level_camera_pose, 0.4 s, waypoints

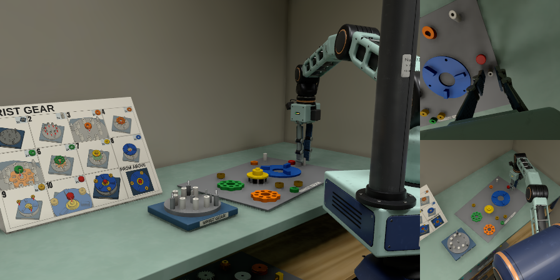R 327 343 1456, 0 100 0, 71 0 71, 30. Base. Camera 386, 0 19 98, 100 0 0
R582586614500600500571500571030 B500500500

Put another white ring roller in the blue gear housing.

R582587614500600500571500571030
